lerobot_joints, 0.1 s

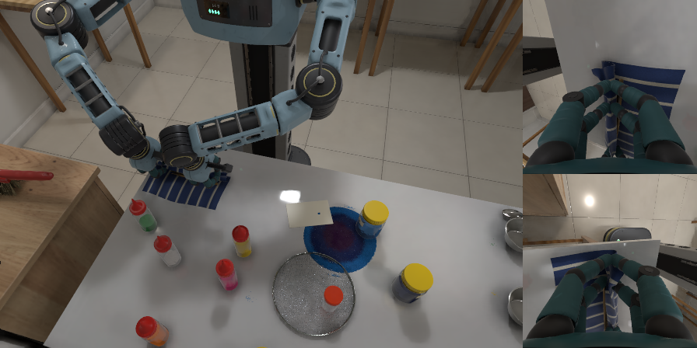R joints 81 29 -106 83 -82 87 53, 424 -147 36, -36 -11 -93, -93 0 36, 0, tips 19 -3 132, 19 8 133, -19 3 132, -19 -10 133. L joints 66 9 -84 69 -94 95 59, 418 6 36, -38 0 -93, 93 0 -38, 0, tips 19 6 132, 19 -5 132, -19 -6 132, -19 8 132. Torso joints 668. Base. Camera 867 312 735, -56 -20 -80, -29 96 -4
{"right_j1.pos": 81.3, "right_j2.pos": 28.8, "right_j3.pos": -105.5, "right_j4.pos": 83.3, "right_j5.pos": -82.0, "right_j6.pos": 86.9, "right_j7.pos": 52.6, "right_grip.pos": 0, "right_thumb_x.pos": 18.8, "right_thumb_y.pos": -3.1, "right_thumb_z.pos": 131.9, "right_index_x.pos": 18.6, "right_index_y.pos": 7.5, "right_index_z.pos": 132.6, "right_middle_x.pos": -18.6, "right_middle_y.pos": 3.3, "right_middle_z.pos": 132.3, "right_ring_x.pos": -18.6, "right_ring_y.pos": -10.4, "right_ring_z.pos": 133.5, "left_j1.pos": 66.3, "left_j2.pos": 9.3, "left_j3.pos": -84.1, "left_j4.pos": 68.9, "left_j5.pos": -93.8, "left_j6.pos": 94.5, "left_j7.pos": 59.3, "left_grip.pos": 0, "left_thumb_x.pos": 18.6, "left_thumb_y.pos": 6.1, "left_thumb_z.pos": 131.8, "left_index_x.pos": 18.6, "left_index_y.pos": -4.7, "left_index_z.pos": 132.4, "left_middle_x.pos": -18.6, "left_middle_y.pos": -6.4, "left_middle_z.pos": 132.0, "left_ring_x.pos": -18.6, "left_ring_y.pos": 8.1, "left_ring_z.pos": 132.0, "t1.pos": 668.1, "forward.pos": 0.0, "left.pos": 0.0, "turn_left.pos": 0.0}

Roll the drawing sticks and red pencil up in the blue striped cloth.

{"right_j1.pos": 84.7, "right_j2.pos": 34.6, "right_j3.pos": -106.9, "right_j4.pos": 97.3, "right_j5.pos": -88.7, "right_j6.pos": 82.1, "right_j7.pos": 61.9, "right_grip.pos": 0, "right_thumb_x.pos": 18.8, "right_thumb_y.pos": 7.8, "right_thumb_z.pos": 126.4, "right_index_x.pos": 18.6, "right_index_y.pos": -9.3, "right_index_z.pos": 124.1, "right_middle_x.pos": -18.6, "right_middle_y.pos": -12.3, "right_middle_z.pos": 123.4, "right_ring_x.pos": -18.6, "right_ring_y.pos": 9.1, "right_ring_z.pos": 124.3, "left_j1.pos": 67.2, "left_j2.pos": 13.8, "left_j3.pos": -85.3, "left_j4.pos": 81.7, "left_j5.pos": -98.2, "left_j6.pos": 91.8, "left_j7.pos": 67.4, "left_grip.pos": 0, "left_thumb_x.pos": 18.6, "left_thumb_y.pos": -4.7, "left_thumb_z.pos": 126.8, "left_index_x.pos": 18.6, "left_index_y.pos": 10.8, "left_index_z.pos": 124.5, "left_middle_x.pos": -18.6, "left_middle_y.pos": 9.3, "left_middle_z.pos": 124.2, "left_ring_x.pos": -18.6, "left_ring_y.pos": -6.6, "left_ring_z.pos": 125.2, "t1.pos": 668.3, "forward.pos": -0.2, "left.pos": -0.2, "turn_left.pos": 0.0}
